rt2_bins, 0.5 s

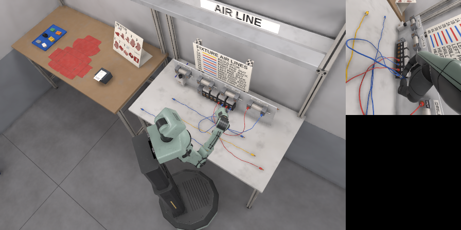R 479 238 187, 47 6 -88, -4 100 5, 0, tips 21 42 128, 26 68 131, 8 54 76, -13 52 68. Base. Camera 40 -617 1925, 4 51 -86, 93 -33 -15

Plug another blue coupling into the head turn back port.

0 161 154 132 135 129 191 255 128 128 128 128 128 128 128 128 128 128 128 128 128 128 128
